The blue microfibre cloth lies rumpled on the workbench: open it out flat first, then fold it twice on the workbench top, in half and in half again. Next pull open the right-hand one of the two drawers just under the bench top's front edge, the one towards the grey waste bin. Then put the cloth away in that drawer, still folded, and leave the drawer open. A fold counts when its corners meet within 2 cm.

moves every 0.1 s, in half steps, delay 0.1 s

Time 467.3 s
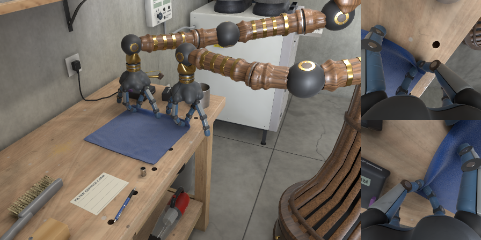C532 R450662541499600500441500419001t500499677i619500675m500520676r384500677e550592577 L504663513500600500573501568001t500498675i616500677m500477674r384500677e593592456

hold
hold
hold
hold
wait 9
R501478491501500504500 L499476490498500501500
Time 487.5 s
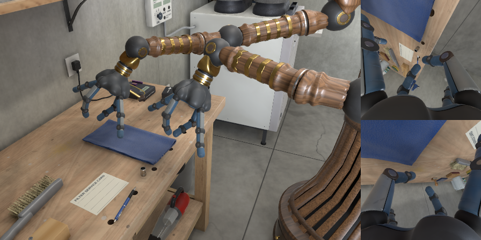C532 R424636481443577472451441437045t500468679i646500657m500532679r354500657e550591560 L498633448447581474563558552008t500516673i636500666m500489671r364500666e612581396

R546498488497530484500 L599496474496514520500i512500490r494500495e581524408
R548500485495530485500 L597504476496514522500i511500491e584532418
R546498486495530485500 L589516483497516524500i505500496m500498501r494500495e585536428
R546500488497532482500 L577532491495518525500e581546442
R546500488497532482500 L567544500494518527500e576560456
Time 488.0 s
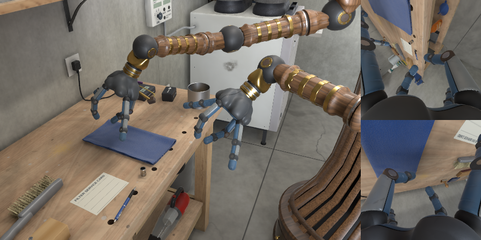C532 R436636477449584485426447458045t500468679i646500657m500532679r354500657e551591556 L521636442427565480555574540030t500525678i646500658m500475678r355500659e636589373

R546500488497530484500 L560554505494518529500e579572463
R546500488495530485500 L557560508496518528500e583578470
R547498490495532483500 L555560508496518528500e587582477
R545500490497532482500 L555560508494518529500e591582485
R545502488497530484500 L553562509495520531500e598582491
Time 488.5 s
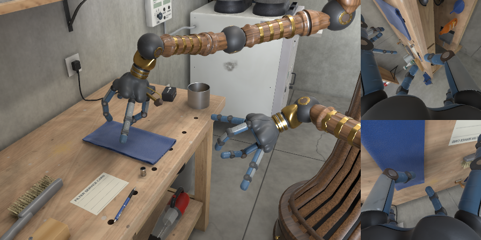C532 R448637474459591495410459486045t500468679i646500657m500532679r354500657e552589550 L536651444410542492538588528030t500525678i646500657m500475679r354500658e659610365

R545506488497530484500 L549564510495520531500e601584501
R545512490495532483500 L544564514494518529500e597586510
R545514490495532483500 L528564517496518528500e585588524
R544518493497530484500 L509564522496518528500e568590538
R539520492497528484500 L493564525494518529500e549588550
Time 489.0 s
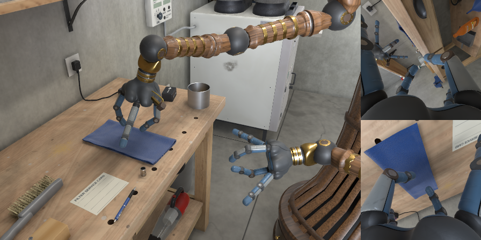C532 R461641470472596501405473515045t500468679i646500657m500532679r354500657e553590543 L545668448401515507516597519030t500525678i646500657m500475679r354500658e684634369

R536518493496526487500 L479562527496516526500
R536516493496524487500 L471560528496516522500e500564554
R536516495496524487500 L465560530494516523500e452526534
R536516495496524487500 L461560531494514523500e412498521
R536518495496524487500 L460560533497514524500e400498529
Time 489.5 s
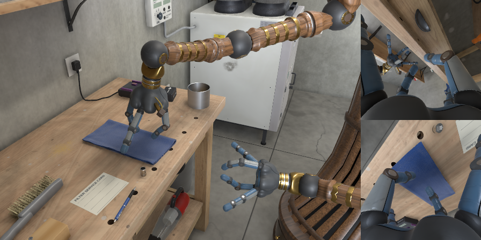C532 R471646468485599503409486540045t500468679i646500657m500532679r354500657e555592539 L537684457403493522496599514030t500525678i646500657m500475679r354500658e678647381

R538518493496526487500 L459562536496516526500
R539518492496526487500 L457562536495516525500
R538522495496524487500 L461558535494516523500
R533526498496520489500 L468552531496514520500
R522530497498514492500 L477534522498508513500
